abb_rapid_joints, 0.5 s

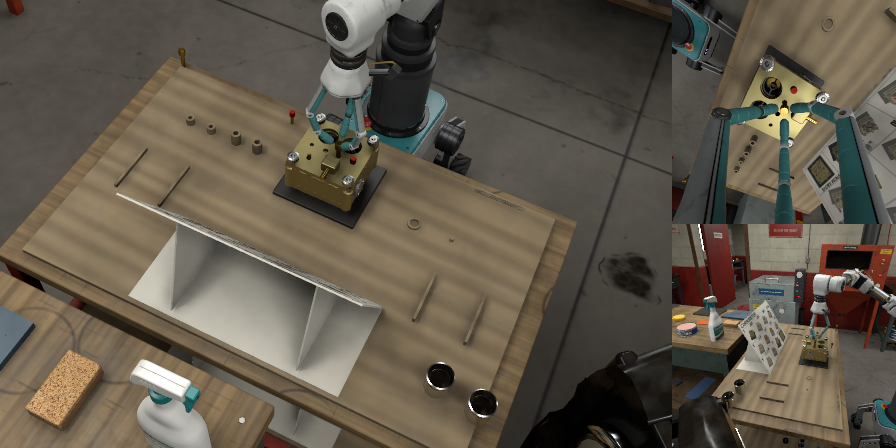R joints 137 4 -96 83 121 -91 71, 613 124 162, 0 0 -100, 100 9 0, 20, tips 0 -17 199, 15 9 199, -13 8 199. Torso joints 154. Base. Camera 1451 535 1250, -51 -24 -83, -51 86 7
MoveAbsJ [137.1,4.2,-96.3,82.5,120.7,-90.8,71.5], vmax, fine, tool0;
g_MoveTo 20.4;
Set_thumb [0.0,-16.6,199.4];
Set_index [15.3,8.8,199.0];
Set_middle [-13.1,8.3,199.3];
Set_torso [153.9];
Set_base [0.0,0.0,0.0];

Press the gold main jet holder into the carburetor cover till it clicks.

MoveAbsJ [137.1,4.1,-96.2,82.4,120.9,-90.9,71.4], vmax, fine, tool0;
g_MoveTo 14.2;
Set_thumb [0.0,-13.1,199.3];
Set_index [12.7,7.0,199.1];
Set_middle [-11.4,6.3,199.4];
Set_base [-0.1,0.0,0.0];
